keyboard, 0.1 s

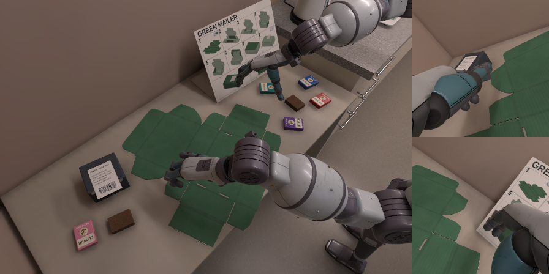R 199 683 714, -1 99 -16, -85 7 53, 119, tips 21 -26 145, 30 140 147, 6 141 149. L -23 715 348, -7 100 2, 98 7 -19, 0, tips 83 -118 99, 33 -100 130, 7 -106 137. Base. Camera 1628, 0 81 59, 100 0 0

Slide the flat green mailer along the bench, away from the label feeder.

R> a15 f5 s8 k1 q2 thumb 0 1 1 index 0 -3 2 middle 0 -3 1 L> a6 f8 q1
